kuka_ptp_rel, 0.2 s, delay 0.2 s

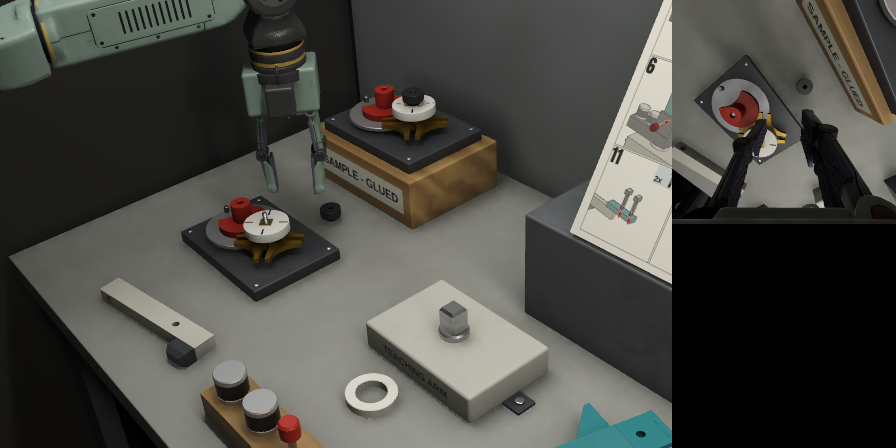R joints -52 102 87 90 77 93 -73, 770 62 95, -1 -1 -100, 58 -82 0, 44. Torso joints 619. Base. Camera 12 -597 664, 66 52 -54, 57 -82 -10

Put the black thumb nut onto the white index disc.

PTP_REL {A1 2.57, A2 -1.16, A3 1.66, A4 -3.91, A5 1.06, A6 -1.10, A7 -1.20}
